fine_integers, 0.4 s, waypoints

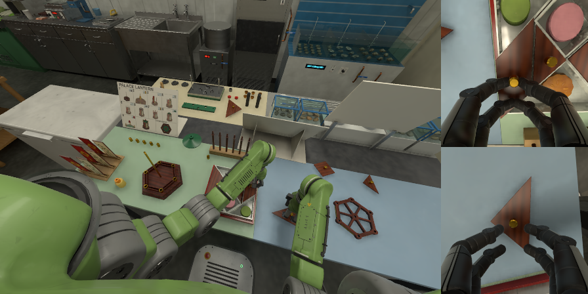R 379 -243 908, 0 -1 -100, -96 28 0, 30, tips 18 -23 147, 18 23 147, -18 23 146, -18 -23 146. L 470 -54 928, 0 0 -100, 4 100 0, 8, tips 19 11 146, 18 -13 145, -18 -5 145, -18 5 145. Base. Camera 105 16 1653, 59 15 -79, 24 -97 0
37861,-24333,90789,18863,-25047,79,3025,1831,-2325,14652,1842,2300,14685,-1843,2251,14627,-1842,-2261,14637,47035,-5445,92765,-670,-31362,-32,816,1854,1083,14572,1842,-1333,14521,-1842,-456,14487,-1842,459,14459,0,0,0

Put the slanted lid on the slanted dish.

37845,-24179,90631,18855,-25068,101,3034,1832,-2323,14656,1842,2258,14603,-1842,2282,14635,-1842,-2293,14645,47064,-5335,92692,-682,-31367,-41,0,1855,-1818,12868,1842,2924,11444,-1842,3344,11490,-1842,-3321,11469,-2,3,0
